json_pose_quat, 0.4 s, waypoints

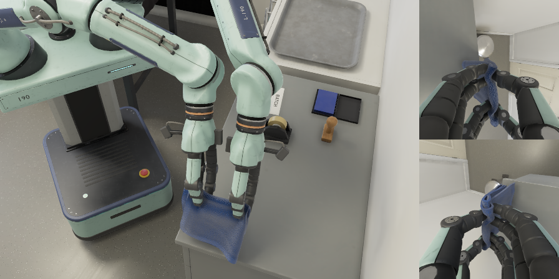R 782 135 318, 50 -25 -83, -60 59 -54, 1, tips 0 -12 177, 15 11 177, -15 11 178. L 847 202 316, 44 -31 -84, 60 -60 53, 1, tips 0 14 176, 15 -10 177, -15 -10 177. Camera 1215 -55 1094, -56 28 -78, 44 90 0
{"right": {"position": [0.782, 0.135, 0.318], "rotation": [0.187, -0.391, 0.873, -0.225], "gripper": 0.001, "thumb": [0.000, -0.012, 0.177], "index": [0.015, 0.011, 0.177], "middle": [-0.015, 0.011, 0.178]}, "left": {"position": [0.847, 0.202, 0.316], "rotation": [0.240, 0.882, 0.378, 0.144], "gripper": 0.001, "thumb": [0.000, 0.014, 0.176], "index": [0.015, -0.010, 0.177], "middle": [-0.015, -0.010, 0.177]}}

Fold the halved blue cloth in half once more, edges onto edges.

{"right": {"position": [0.839, 0.078, 0.303], "rotation": [0.217, -0.387, 0.848, -0.290], "gripper": 0.000, "thumb": [0.000, 0.019, 0.158], "index": [0.015, -0.011, 0.166], "middle": [-0.015, -0.015, 0.165]}, "left": {"position": [0.906, 0.146, 0.303], "rotation": [0.307, 0.860, 0.371, 0.172], "gripper": 0.000, "thumb": [0.000, -0.018, 0.159], "index": [0.015, 0.015, 0.165], "middle": [-0.015, 0.012, 0.166]}}
